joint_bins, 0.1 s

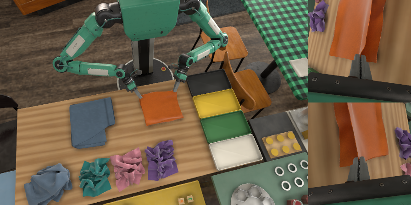R joints 21 54 -57 137 -164 58 -23, 445 -141 59, 61 41 -68, 75 0 66, 2. L joints 15 43 -50 135 -164 63 -33, 449 95 56, 59 -44 -67, -75 1 -66, 2. Torso joints 647. Base. Camera 1035 -239 1293, -39 13 -91, 25 97 3

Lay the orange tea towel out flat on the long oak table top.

128 127 127 128 129 131 128 7 128 128 128 128 129 128 128 7 128 128 128 128
